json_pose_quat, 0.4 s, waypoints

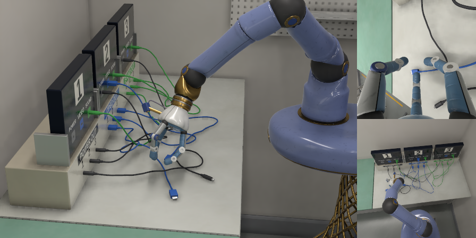R 545 295 891, 32 53 -78, -42 -66 -62, 38, tips 0 -29 147, 23 13 147, -22 13 147. Base. Camera 338 1647 1645, 10 -90 -42, -99 -12 1
{"arm": {"position": [0.545, 0.295, 0.891], "rotation": [0.317, -0.908, 0.259, -0.088], "gripper": 0.038, "thumb": [0.000, -0.029, 0.147], "index": [0.023, 0.013, 0.147], "middle": [-0.022, 0.013, 0.147]}, "base": [0.000, 0.000, 0.000]}

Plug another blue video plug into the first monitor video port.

{"arm": {"position": [0.525, 0.288, 0.880], "rotation": [0.365, -0.920, 0.134, -0.034], "gripper": 0.017, "thumb": [0.000, -0.022, 0.144], "index": [0.015, 0.009, 0.144], "middle": [-0.015, 0.009, 0.144]}}
